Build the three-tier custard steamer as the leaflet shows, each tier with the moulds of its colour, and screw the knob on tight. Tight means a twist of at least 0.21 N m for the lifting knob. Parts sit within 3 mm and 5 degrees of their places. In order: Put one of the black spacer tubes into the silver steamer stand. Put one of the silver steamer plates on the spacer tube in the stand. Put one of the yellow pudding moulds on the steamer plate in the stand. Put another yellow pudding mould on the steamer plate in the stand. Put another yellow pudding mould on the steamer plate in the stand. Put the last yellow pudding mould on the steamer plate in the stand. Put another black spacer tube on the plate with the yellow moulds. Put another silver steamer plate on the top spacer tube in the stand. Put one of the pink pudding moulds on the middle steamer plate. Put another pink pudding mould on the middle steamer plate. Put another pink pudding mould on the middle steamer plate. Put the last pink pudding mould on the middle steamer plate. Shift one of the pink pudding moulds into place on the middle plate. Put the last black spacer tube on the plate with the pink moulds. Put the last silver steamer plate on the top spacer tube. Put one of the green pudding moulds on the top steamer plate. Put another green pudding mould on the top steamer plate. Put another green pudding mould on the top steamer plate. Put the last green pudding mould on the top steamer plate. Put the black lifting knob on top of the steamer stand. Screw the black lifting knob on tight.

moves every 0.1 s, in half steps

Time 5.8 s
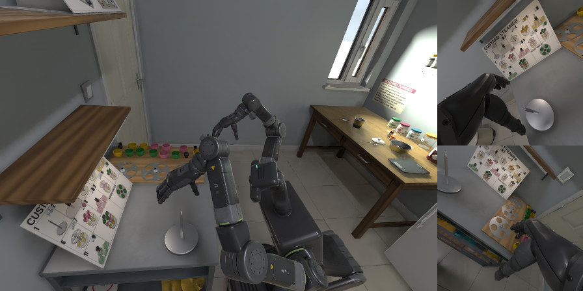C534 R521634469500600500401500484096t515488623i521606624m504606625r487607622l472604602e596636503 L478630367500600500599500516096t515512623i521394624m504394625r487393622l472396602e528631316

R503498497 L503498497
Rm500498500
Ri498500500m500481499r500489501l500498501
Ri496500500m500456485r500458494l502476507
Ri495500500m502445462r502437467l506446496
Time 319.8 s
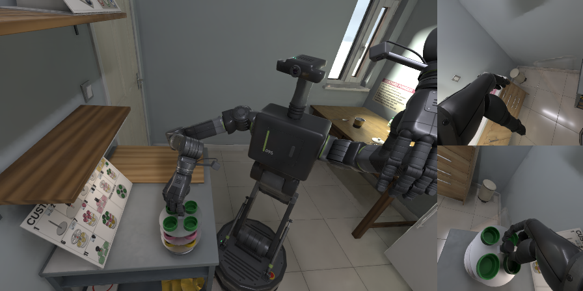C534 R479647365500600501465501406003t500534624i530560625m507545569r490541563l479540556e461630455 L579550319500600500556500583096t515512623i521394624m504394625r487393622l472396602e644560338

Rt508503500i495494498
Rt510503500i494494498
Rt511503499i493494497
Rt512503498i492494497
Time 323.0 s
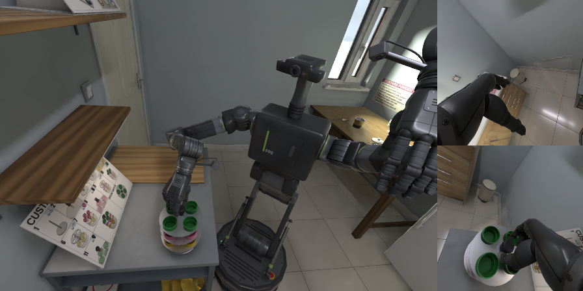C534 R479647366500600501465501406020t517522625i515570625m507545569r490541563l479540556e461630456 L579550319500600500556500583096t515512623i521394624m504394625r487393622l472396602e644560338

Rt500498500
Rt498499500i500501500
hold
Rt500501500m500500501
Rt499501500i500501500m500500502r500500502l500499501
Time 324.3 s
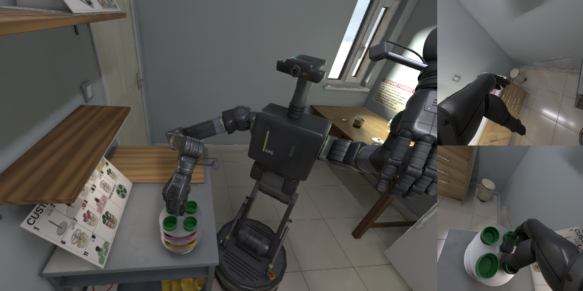C534 R479647365500600501462501407015t515525625i515566626m507543573r490540565l478539559e461630455 L579550319500600500556500583096t515512623i521394624m504394625r487393622l472396602e644560338

R503504503500520500500t504543480i507462480l501500497
R503506503500520500500t505542481m500500497r500500497
R504506502500520500500i504462480m500500497r500500497l501501498
R501506502500520500500i506462480m500500497l501501498
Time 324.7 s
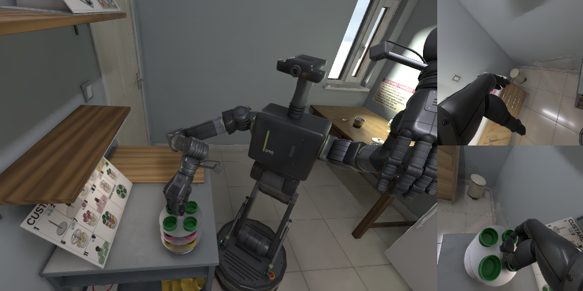C534 R479647366500600500451500413012t512527624i517566625m507544570r490540562l479539556e462631453 L579550319500600500556500583096t515512623i521394624m504394625r487393622l472396602e644560338

R500506503500520500500t509540481m500500497r500500497l500500498
R500506503503520500500m500500497r500500497l500500498
R498506504503522500500
R498504504502522499500t512540481m500500497r500501498l500501498
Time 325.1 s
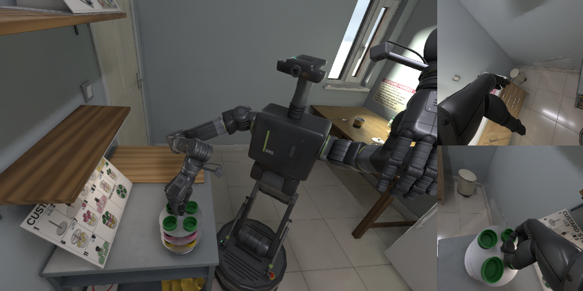C534 R479647365500600500438500421012t509527624i516565625m507544566r490540559l479540553e463632450 L579550319500600500556500583096t515512623i521394624m504394625r487393622l472396602e644560338

R498504504500522500500
R498506504501522502500
R498506504501518502500t514541481i506463481m500501498r500501499l500501499
R498506504502512499500
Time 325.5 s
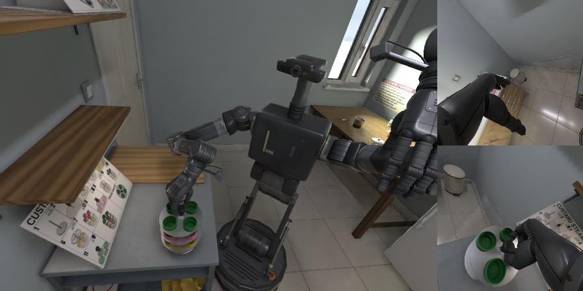C534 R479647365500600500429500429012t509527624i517565625m507544563r490541557l478541552e464632447 L579550319500600500556500583096t515512623i521394624m504394625r487393622l472396602e644560338

R498506504502510499500
R498506504502510499500t516541481i506463481r499501499
R498504504503508500500
R498506504503508500500
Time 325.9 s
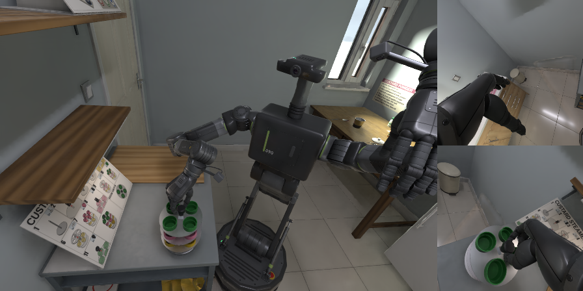C534 R479647365500600500426500433013t511527624i516565625m507545563r490542556l478542551e464632446 L579550319500600500556500583096t515512623i521394624m504394625r487393622l472396602e644560338

R499506506501508502500
R499506506500508500500
R499504506500510500500t516541480r500501499l500500499
R498504504502510499500
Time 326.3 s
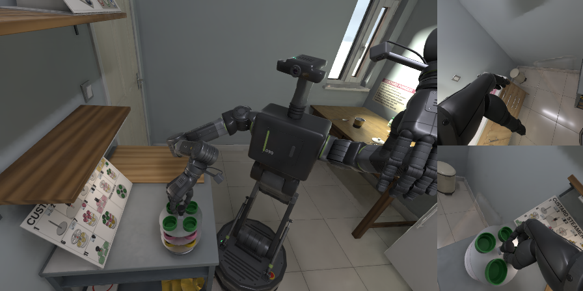C534 R479647366500600500422500437013t512527624i516565625m507545563r490543556l478542551e464632445 L579550319500600500556500583096t515512623i521394624m504394625r487393622l472396602e644560338

R498506504503508500500
R501506504502508499500
R501504504500508500500
R500504503500510500500
